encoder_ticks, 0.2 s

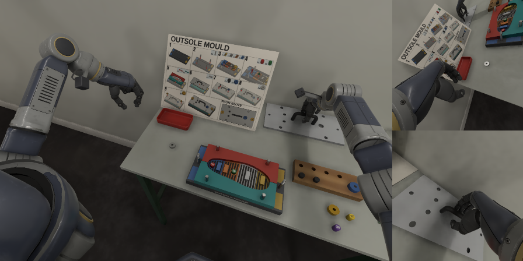R joints 9 71 -51 20 44 -48 6, 766 -199 39, 0 0 -100, 100 4 0, 29, tips 16 26 124, 21 71 125, 4 71 125, -12 73 122, -28 75 109. L joints 71 64 -54 79 83 -92 -47, 486 401 163, 0 0 -100, -71 71 0, 24, tips 15 -27 125, 23 -66 125, 7 -66 125, -10 -40 66, -21 -39 59. Torso joints 570. Base. Camera 107 27 607, 60 22 -77, 34 -94 0
2150,2859,1468,2280,2545,1505,2121,29,16,26,124,21,71,125,4,71,125,-12,73,122,-28,75,109,2860,2775,1437,2952,2996,1001,1515,24,15,-27,125,23,-66,125,7,-66,125,-10,-40,66,-21,-39,59,570,0,0,2048

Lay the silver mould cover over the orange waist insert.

2148,2856,1469,2274,2545,1513,2119,36,15,22,124,21,73,125,4,72,126,-12,73,122,-28,75,109,2860,2775,1437,2952,2996,1001,1515,24,15,-27,125,23,-66,125,7,-66,125,-10,-40,66,-22,-39,59,571,0,0,2048
